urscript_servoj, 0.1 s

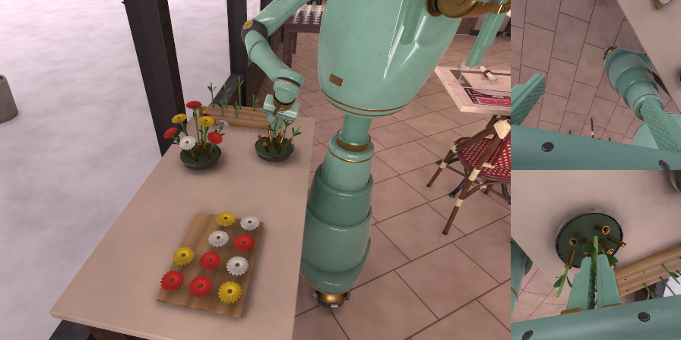R joints 55 14 -96 96 104 -131 88, 302 -92 990, -8 -39 -92, 73 -64 22, 5. L joints 5 136 0 117 161 -90 46, 313 387 1394, 0 0 -100, 0 -100 0, 110. Torso joints 547. Base. Camera 817 686 1551, -38 -68 -63, -87 49 0
servoj([0.9623, 0.2476, -1.6669, 1.6702, 1.8197, -2.2885, 1.5295]) # right
rq_move(244) # right
servoj([0.0958, 2.3729, 0.0029, 2.0392, 2.8081, -1.5737, 0.7988]) # left
rq_move(0) # left
set_torso([0.547])
set_base([0.000, 0.000, 0.0000])

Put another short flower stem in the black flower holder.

servoj([0.9336, 0.1750, -1.7084, 1.6638, 1.8382, -2.3178, 1.6162]) # right
rq_move(255) # right
servoj([0.0949, 2.3739, 0.0048, 2.0390, 2.8099, -1.5734, 0.7993]) # left
